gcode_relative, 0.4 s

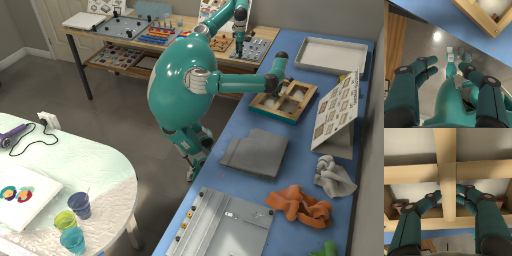R 513 27 839, 1 -2 -100, -53 -85 2, 22, tips 0 -19 145, 12 20 147, -12 20 146. L 293 137 1052, 0 1 -100, -1 -100 -1, 40, tips 0 29 146, 12 -28 147, -12 -28 147. Base. Camera 128 -1573 2027, -6 74 -67, 100 3 -7

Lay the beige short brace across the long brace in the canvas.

T1 G91 G1 X-0.1 Y0.0 Z-0.5 A0.0 B0.0 C0.0 S34.3
T1 M100 (thumb) 0.0 -25.1 6.9
T1 M100 (index) 0.0 23.6 6.2
T1 M100 (middle) 0.0 22.0 5.3
T2 G91 G1 X0.0 Y0.0 Z0.0 A0.0 B0.0 C0.0 S40.4
